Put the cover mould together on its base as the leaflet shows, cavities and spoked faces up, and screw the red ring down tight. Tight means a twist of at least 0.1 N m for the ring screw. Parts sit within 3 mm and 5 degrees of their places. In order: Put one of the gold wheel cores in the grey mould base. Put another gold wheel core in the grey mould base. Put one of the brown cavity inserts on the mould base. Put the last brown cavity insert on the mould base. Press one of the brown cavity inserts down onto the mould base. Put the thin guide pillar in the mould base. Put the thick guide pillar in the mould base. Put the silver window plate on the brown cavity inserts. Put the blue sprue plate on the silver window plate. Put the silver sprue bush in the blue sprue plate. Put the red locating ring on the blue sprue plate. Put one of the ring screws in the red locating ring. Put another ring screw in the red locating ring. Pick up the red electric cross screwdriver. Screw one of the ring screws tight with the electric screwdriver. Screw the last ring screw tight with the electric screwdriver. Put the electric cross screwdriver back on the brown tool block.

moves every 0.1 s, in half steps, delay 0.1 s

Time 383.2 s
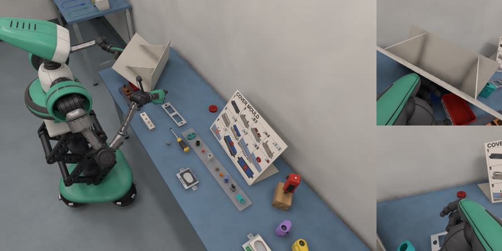C551 R458766525492567573599499512055t515499625i514594625m506544574r490540566l479539559e399775422 L392777610537557427411500455030t515484624i516422626m506457574r490460566l479461560e277756598

R464486538531524511500e446538540 Li499501500
R462492542531524511500e437538551
R463496548531524511500
R463500550529524509500
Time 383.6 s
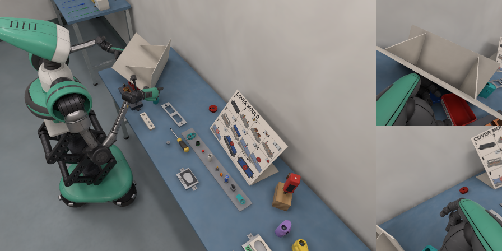C551 R450764535502547588600506494055t515499625i514594625m506544574r490540566l479539559e384785434 L392777610537557427411500455029t515484624i515423625m506457574r490460566l479461560e277756598

R465502550527524509500e433522555
R469504547525522510500e452512541
R474504541521518508500e469506529
R477504534519514506500e478504522 Li500499500
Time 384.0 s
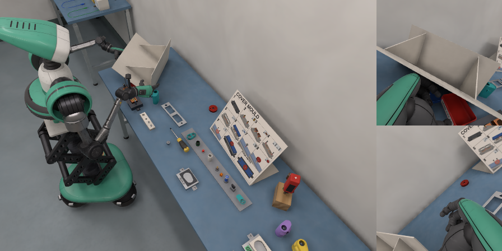C551 R444764545514532594597514481055t515499625i514594625m506544574r490540566l479539559e374788443 L392777610537557427411500455029t515484624i515423625m506457574r490460566l479461560e277756598

R482502526515512505500e485504516
R486502520510508503500e489502513
R493500511e493500509
Re498500502
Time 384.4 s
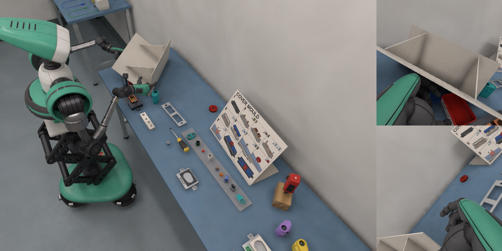C551 R441764550519525595596517476055t515499625i514594625m506544574r490540566l479539559e371788446 L392777610537557427411500454030t515484624i515422625m506457574r490460566l479461560e277756598

R500500500500500500500
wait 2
Ri501501500m500500501 Li501500500
Rt500498500i502504500m500501512r500500503l500500501
Rt500494500i504508500m499510532r499502527l501498514
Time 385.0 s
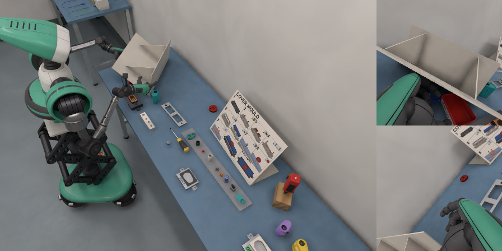C551 R441764550519525595596517476056t515498625i515595626m506543577r490540567l479539560e371789446 L392777610537557427411500455030t515484624i515422625m506457574r490460566l479461560e277756598

Rt500491499i505509499m498539547r497527551l499509538
Rt500492499i504507499m498559537r496559549l493541546
Rm499551517r499558527l492564527
Rt500498499m500526502r500540505l492554505 Li499500499
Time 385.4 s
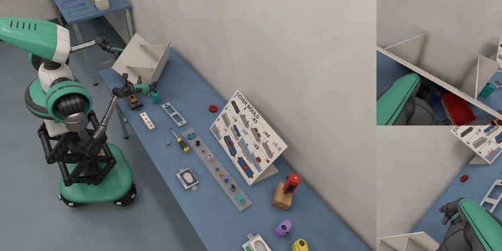C551 R441764550519525595596517476096t515489623i520605624m504597626r487590623l473576609e371789446 L392777610537557427411500455030t515484624i516422626m506457574r490460566l479461560e277756598

Rm500509499r501516498l499527494
Rr500508499l501509496
R503502508t500507501i500491501m500494500r500494499l502494503e512498501
R506508521500498502500t500513501i500485501m500488500r500488500l501492504e534498503 Li500500501
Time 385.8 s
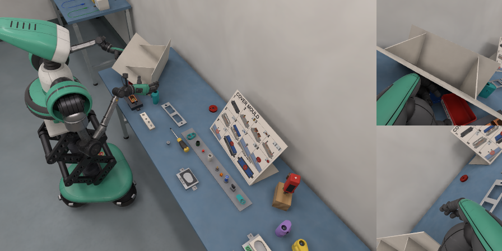C551 R441764550519525595596517476096t515489623i521605624m504606625r488606622l472603603e371789446 L392777610537557427411500455030t515484624i515422625m506457574r490460566l479461560e277756598

R511512533t500516501i500486501m500488500l500491504e551496507
R514514539498498502500t500513500i501488500m500488500r500489500l500490503e555494511
R512512541498498500500t500513500i501488500m500488500r500488500l500491502e554492515
R508512541498498500500t500514500i500489500m500488500r500488500l500489501e550490515
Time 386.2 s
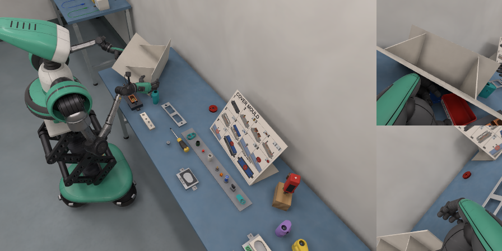C551 R444767557518526595596518477063t515508624i521585625m504588625r488588622l472588609e382787448 L393777610537557427411500454030t515484624i515422626m506457574r490460566l479461560e277756598

R508512541t500511500i500490500m500488500r500488500e538492520
R506510542t500503500i500495500m500495500r500495500l500495500e531492525
R504510540500498500500t500502500i500496500m500495500r500495500l500495500e527494525
R503508534m500499500r500497500e526494519
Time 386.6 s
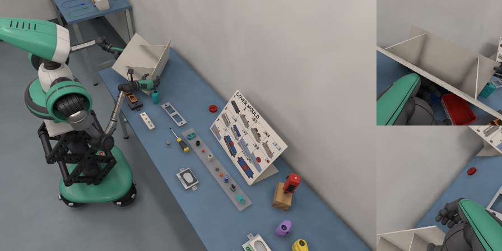C551 R446770566517527595596518478044t515517624i521575626m504578625r488578622l472579609e389786452 L392777610537557427411500454030t515484624i515422626m506457574r490460566l479461560e277756598

R504504522t500508499i500495499m500497499e519494512
Rt500499500i500499500m500499500
Rt500505499i500497499m500497499
Rt500498500i500502500m500499500
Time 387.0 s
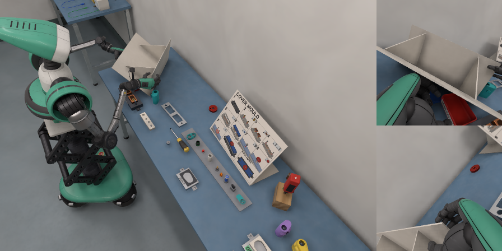C551 R447770569517527595596518478038t515520624i521573625m504575625r488575622l472577609e392785454 L393777610537557427411500454030t515484624i515422626m506457574r490460566l479461560e277756598

Li501501500
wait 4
Li499499500
hold
hold
Rt500504500i500496500m500496500r500495500l500495500 Li500500499
hold
Ri500496500m500496500r500495500l500495500
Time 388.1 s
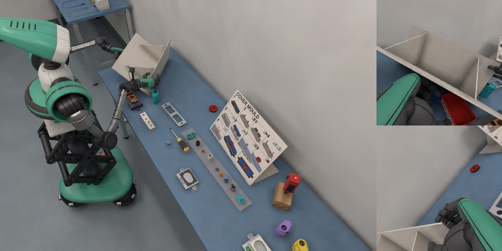C551 R447770568517527595596518478034t515522624i521571625m504571625r488571622l472573609e391785454 L392777610537557427411500455030t515484624i515423625m506457574r490460566l479461560e277756598

Rt500503500i500496500m500496500r500495500l500495500
Rt500503500m500496500r500495500l500495500
Ri500496500m500496500r500495500l500495500 Li500499501
Rt500503500i500496500m500496500r500495500l500495500
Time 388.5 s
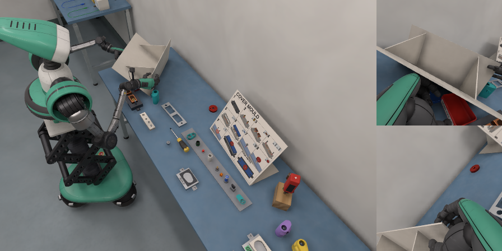C551 R447770568517527595596518478027t515525624i521567625m504567625r488566622l472568609e391785454 L392777610537557427411500455030t515484624i515422625m506457574r490460566l479461560e277756598

Rt499503500m500496500r500495500l500495500 Li500500501
Rt499503500i500496500m500496500r500495500l500495500
Rt500503500i500496500m500496500r500495500l500495500
Rt500504500i500496500m500496500r500495500l500495500
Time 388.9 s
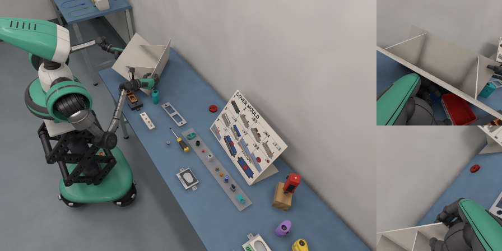C551 R447770568517527595596518478019t515528624i521563625m504562625r488560622l472562609e391785454 L392777610537557427411500454030t515484624i515422626m506457574r490460566l479461560e277756598

Ri500496500m500496500r500495500l501495500
Rt500504500i500496500m500496500r500495500l501495500
Rt500504500i500496500m500496500r500495500l500495500
Rt500504500i500496500m500496500r500499500l500497500 Li500501499
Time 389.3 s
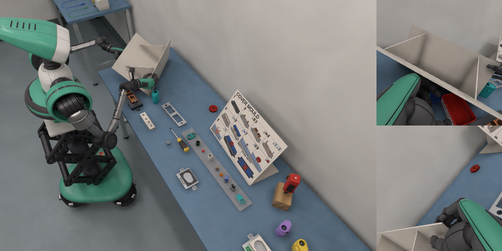C551 R447770568517527595596518478010t515533624i521558625m504557625r488554622l473555609e391785454 L392777610537557427411500454030t515484624i515422626m506457574r490460566l479461560e277756598

Rt500504500i500496500m500496500r500500499
R500500500t500504500i500495500m500496500
Rt500504500i500495500m500496500
Rt500504500i500499500m500501500
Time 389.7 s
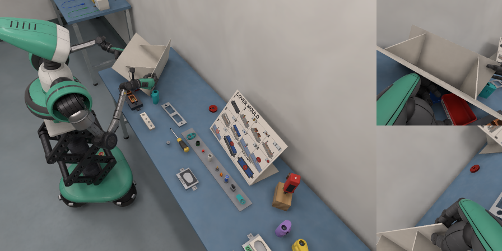C551 R447770568517527595596518478001t515537624i521553626m504553625r488554621l472553609e392785454 L392777610537557427411500454029t515484624i515423625m506457574r490460566l479461560e277756598

Rt500506498i499497498m500499499l500496500
Rt502518493i499491496m500495497r500498499 Li500499501
Rt503528486i499484492m501491495r500497499l501498499
Rt504529485i499483492m501491495l502497499
